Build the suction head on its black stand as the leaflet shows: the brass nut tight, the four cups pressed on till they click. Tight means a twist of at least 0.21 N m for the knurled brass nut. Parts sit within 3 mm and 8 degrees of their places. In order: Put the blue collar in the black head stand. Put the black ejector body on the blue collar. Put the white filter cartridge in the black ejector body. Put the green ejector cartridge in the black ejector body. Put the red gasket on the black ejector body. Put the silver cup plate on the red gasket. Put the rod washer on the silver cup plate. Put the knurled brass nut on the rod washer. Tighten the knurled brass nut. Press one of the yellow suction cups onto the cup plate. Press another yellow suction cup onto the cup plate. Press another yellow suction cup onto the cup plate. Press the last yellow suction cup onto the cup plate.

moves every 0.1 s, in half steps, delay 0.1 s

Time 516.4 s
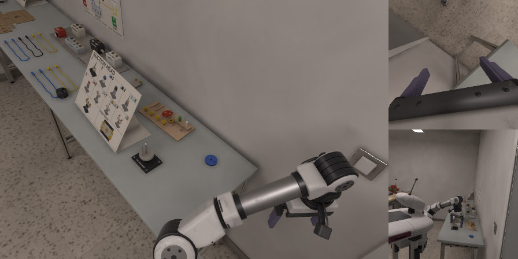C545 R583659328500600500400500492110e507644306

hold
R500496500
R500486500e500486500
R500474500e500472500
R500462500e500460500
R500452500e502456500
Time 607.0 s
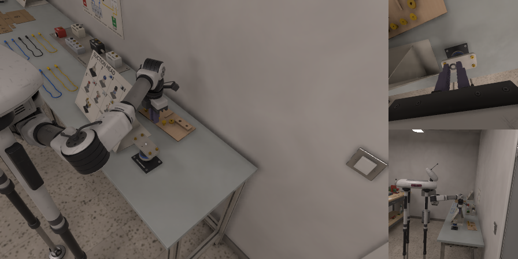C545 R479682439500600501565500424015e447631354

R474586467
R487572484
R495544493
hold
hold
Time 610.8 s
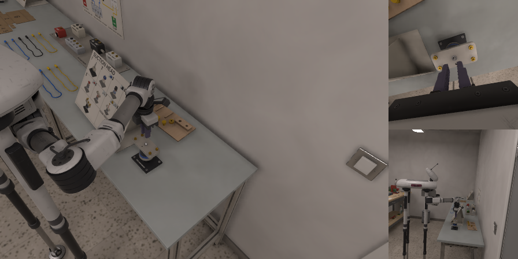C545 R474686433501600501563500423025e442631349

R528436577498504501500
R536470596
R538506603500504500500
R538532601
R536550596500504500500
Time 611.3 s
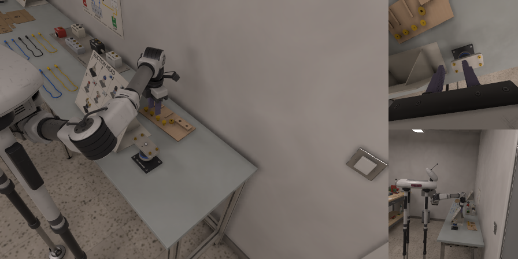C545 R481676452500600500561500421038e453625366

R534562592502504499500
R534572587501504497500
R532580582501504497500
R529586574
R527592569500502500500
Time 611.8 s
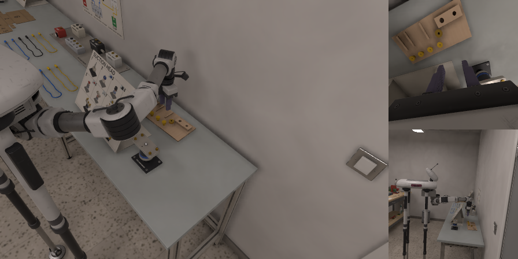C545 R490691475500600500558500419038e465632389

R524598561500502500500
R521602554501502497500
R515594537
R508578520
R503548507
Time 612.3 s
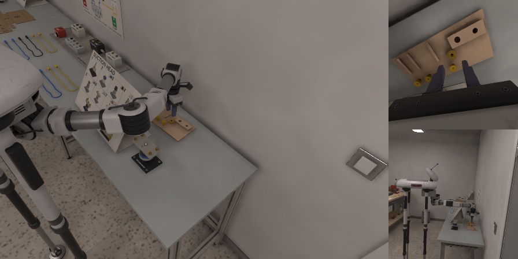C545 R496717491500600500557500418038e470647405

hold
hold
hold
R503522497
R505540496501500502500
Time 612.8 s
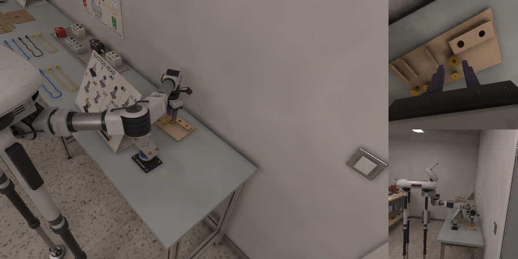C545 R496721491500600500557500418038e470648406

R503544497
R500532500
R500518500
R500506500
hold
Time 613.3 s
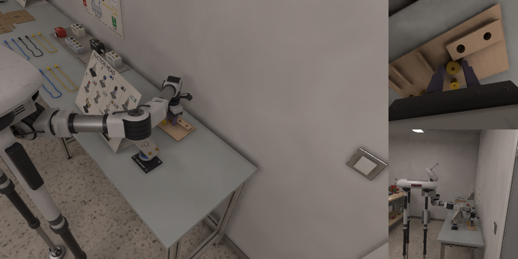C545 R497730491499600501557501418038e471653406

hold
R500500500500500500462
hold
hold
hold
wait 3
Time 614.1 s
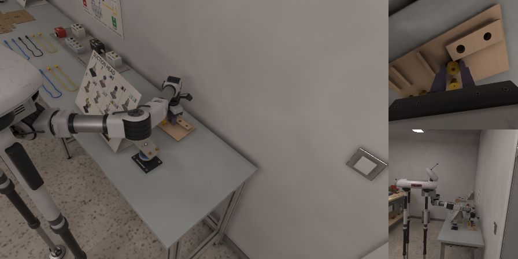C545 R497730491499600501557501418027e471653406

hold
R500486500
R500458500e499488492
R499426496502496499500e497470488
R496404491500488500500
R493394483500480500500
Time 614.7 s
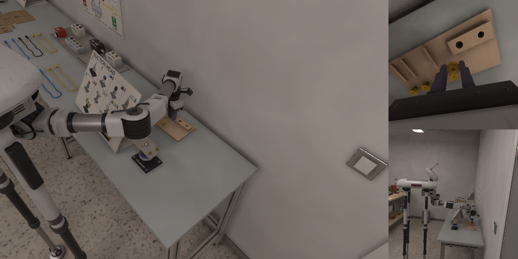C545 R496717490500600501560501420027e470647404

R491390478500472500500
R487396467498466501500
R483398457498460501500
R479406446499456503500
R477412436501454502500
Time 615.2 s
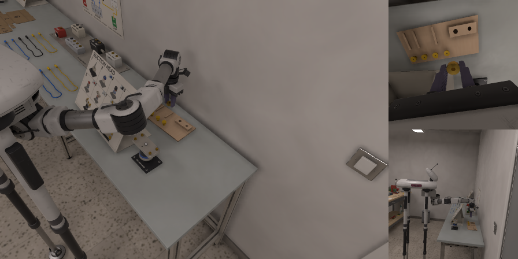C545 R493692482500600501580501440027e467636397

R473422427501452502500
R470430417498450501500
R465444411498450501500
R464460404499450503500
R462480399499452503500
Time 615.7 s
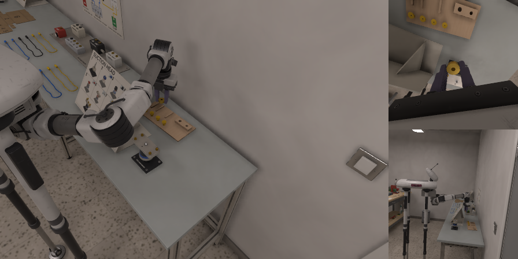C545 R485674462500600501598500480027e460629378

R462500397499454503500
R464526403501458502500
R467550410501462502500e454538415
R473576427498468501500e454528428
R481592445498476501500e466536447
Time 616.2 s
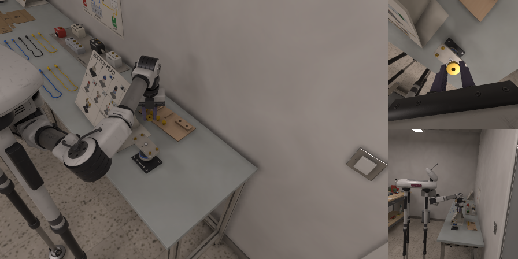C545 R476679437499600501598501518027e449635354

R487594467501484502500e478544461
R493586481e489542478
R497560493500498500500e499532492
R497528499
hold
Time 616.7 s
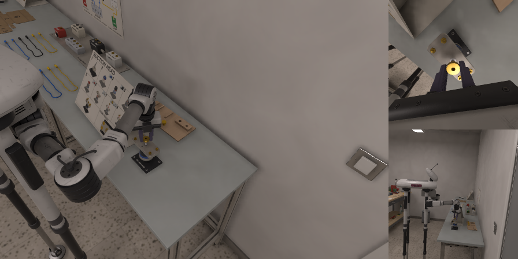C545 R473699431499600500596501528027e444645345

hold
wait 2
R502506499
R502514499
R500518500
R498516501
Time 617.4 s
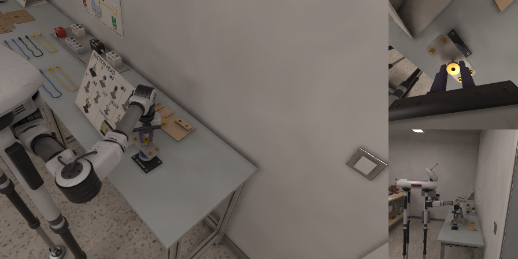C545 R473701430499600500596501527027e444646345

R498514501
R500510500
hold
hold
R502502499497548499500
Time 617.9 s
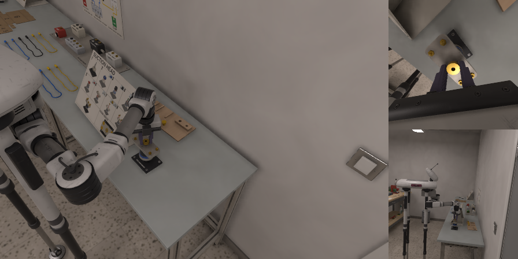C545 R473703431499600500596501528027e444647345

R502502499497596499500
R502502499497618499500
R502502499497620499500
R501502497497622499500
R501502497497622499500
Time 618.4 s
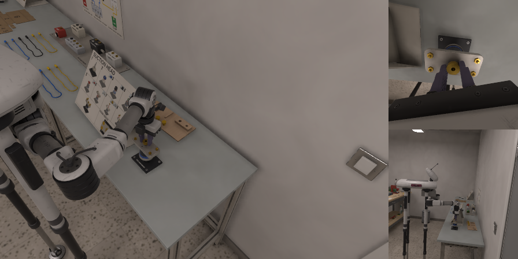C545 R473703431499600500584501445027e443642346

R501502497497622499500
R501500497495622498500
R501500497495620498500
R502500499496620500500e497470508
R502500499497620499500
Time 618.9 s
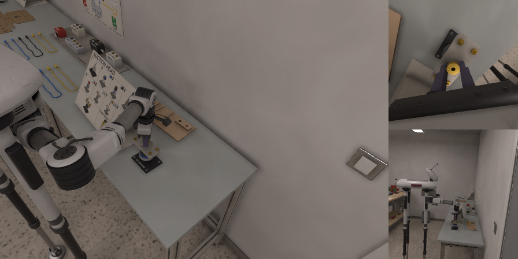C545 R473703430498600500480500402026e441632347

R500500500496620500500e501494504
R500500500496620500500e503500503
R500500500496620500500
R500500500497620499500
R500500500497612499500
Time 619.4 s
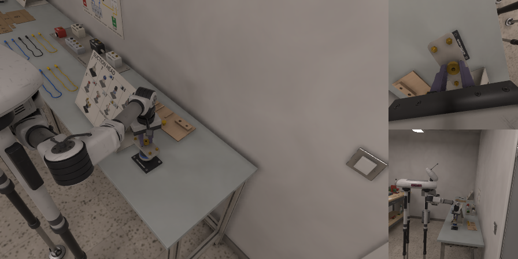C545 R473703430498600500404498472026e440628348

R502500499498572501500e497482508
R502500499498528501500
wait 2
R502500499500500500510
R502500499500500500509
hold
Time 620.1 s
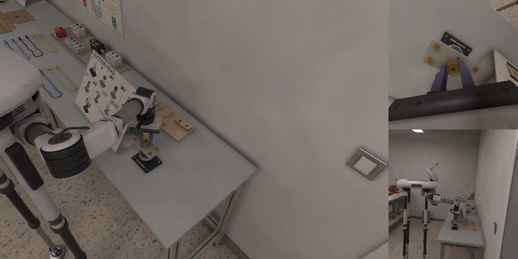C545 R473703430498600499400498504026e440625349

hold
hold
hold
R498500501500492500500
R498500501500454500500
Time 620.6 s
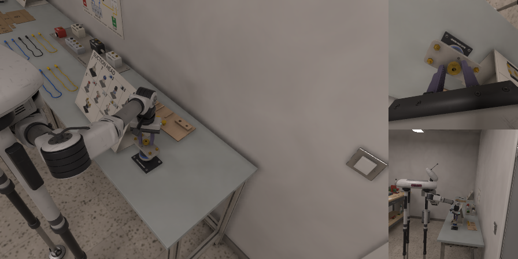C545 R473703430498600499400498503035e440625349

R500500500501412502500
R501500502503390501500
R500500500503386501500
R500502500503384501500
R500500500501384502500e510540492
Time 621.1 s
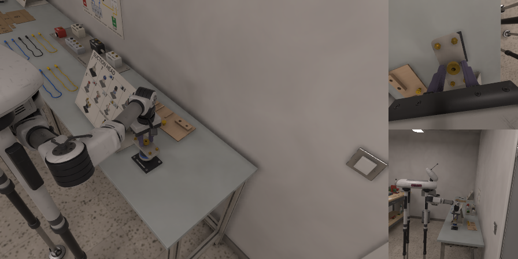C545 R473703430498600499430498429035e441631348

R500500500500386500500
R500500500502386499500
R500500500503386501500
R500502500503386501500
R501502502503384501500
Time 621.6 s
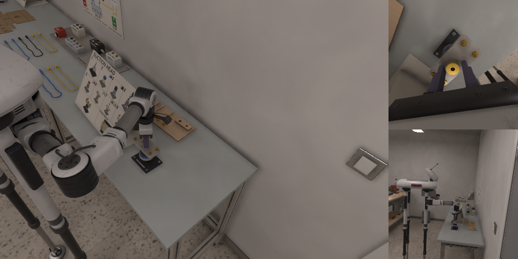C545 R473703430499600499535500406035e443641346

R500500500503384501500
R500500500501386502500
R500500500501386502500
R500500500503386501500
R500500500503392501465
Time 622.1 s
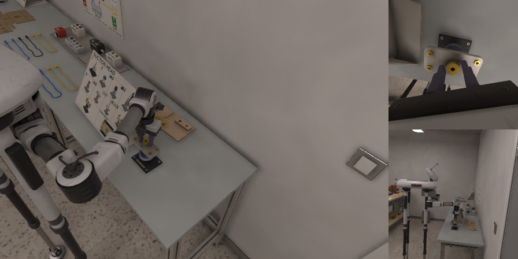C545 R473703430499600500596501472035e444646346

R500500500502430499500
hold
hold
hold
R502500499500500500500
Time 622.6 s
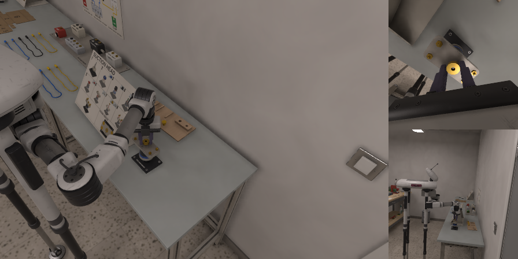C545 R473703430499600500599501513027e444649345

hold
hold
R500500500500508500500
R500500500500548500500
R502500499497590499500e501490504
R502500499497612499500
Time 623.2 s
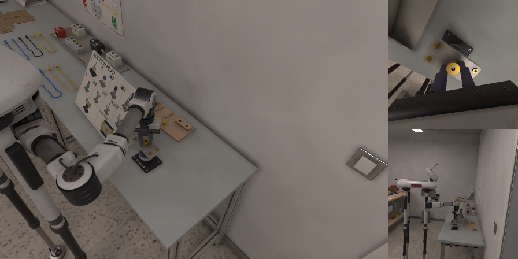C545 R473703430499600500598501481027e444648345

R502500499497616499500
R502500499497616499500
R502500499497618499500
R502500499497618497500
R502500499495618498500
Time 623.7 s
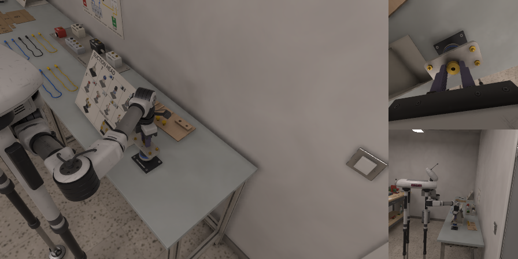C545 R473703430498600500542501409027e443643345

R502500499495616498500
R502500499496616500500
R502500499497618499500
R502500499496618500500
R502500499496616500500e495466510
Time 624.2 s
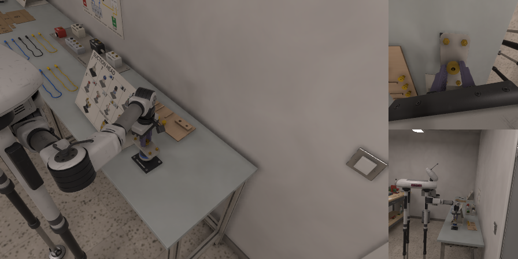C545 R473703431498600500434499425027e441633347

R502500499496616500500
R502500499496618500500
R502500499496610500500e495468510
R502500499498570501500
R502500499500528500500
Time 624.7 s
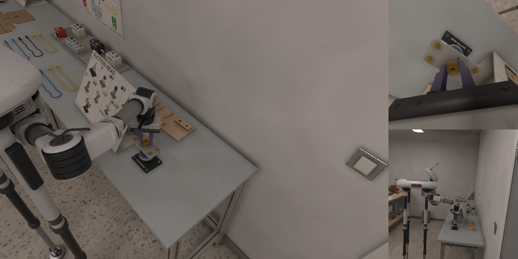C545 R473703431498600499400498504027e440626349

hold
hold
R502500499500498500510
R502500499500498500508
hold
hold
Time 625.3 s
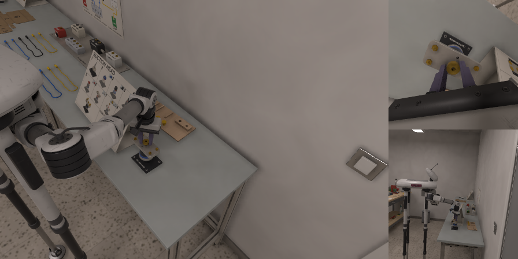C545 R473703430498600500400498510037e440626349

R499500498500492500500
R500500500500454500500
R500500500501410502500
R500500500501388502500
R500500500503384501500
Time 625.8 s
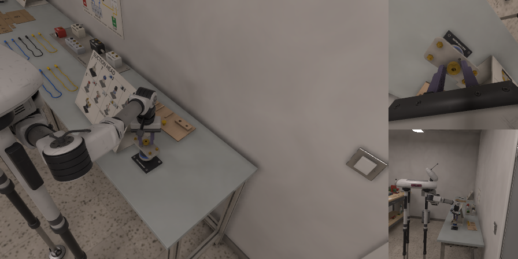C545 R473703430498600499403498478035e441628349

R500500500503382501500
R500500500503382501500e508538493
R500500500502384499500
R500502500502384499500
R500500500502382499500
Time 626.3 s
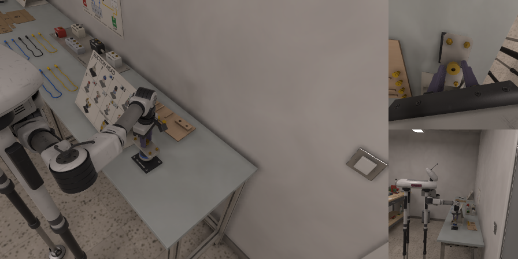C545 R473703430499600499481499402035e443638346

R498500501501382502500
R500500500501384502500
R501500502503384501500
R500500500503382501500e502530495
R500500500503382501500
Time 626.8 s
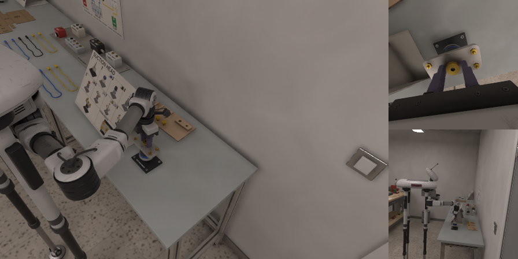C545 R473703430499600500576500435035e444645345

R500502500503384501500
R500500500503392501465
R500500500500430500500
R500500500500472500500
hold
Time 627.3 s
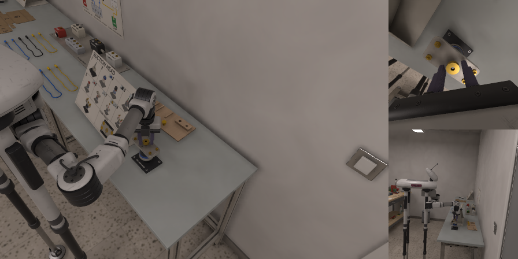C545 R473703430499600500599501512035e444649345

hold
hold
hold
hold
R502500499500508500500
R502500499499546498500
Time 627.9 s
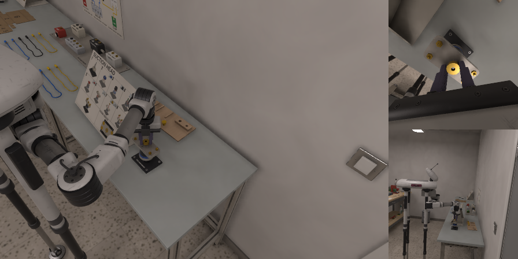C545 R473703430499600500599501512026e444649345

R502500499497590499500
R502500499497614499500e499482503
R502500499497618499500
R502500499497618499500
R502500499497618497500
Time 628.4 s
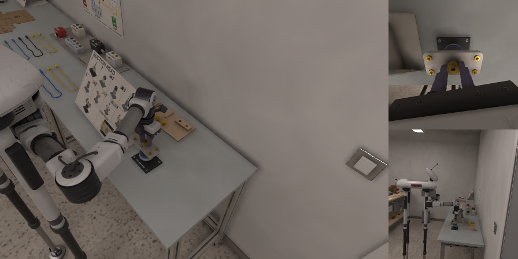C545 R473703430499600500569501428025e443645345

R502500499497618497500
R502500499497618499500
R502500499496618500500
R502500499496618500500e498472507
R502500499496616500500
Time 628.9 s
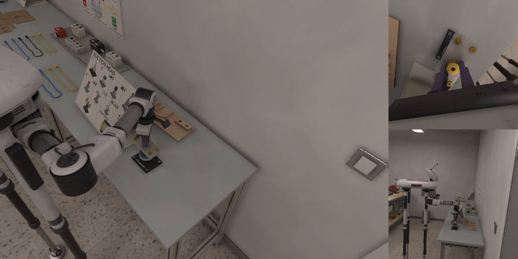C545 R473703430498600500481500402025e442638346

R502500499496616500500
R502500499496618500500
R502500499496618500500
R502500499496618500500e495466510
R502500499496610500500
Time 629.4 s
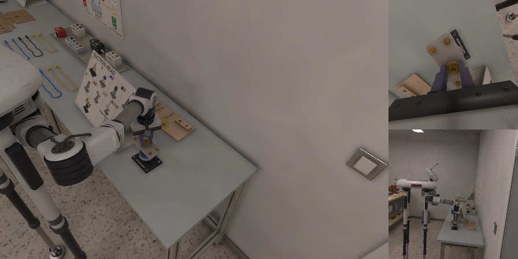C545 R473703430498600500405498468025e441630348

R502500499498570501500
R502500499498528501500
hold
hold
R502500499500498500510
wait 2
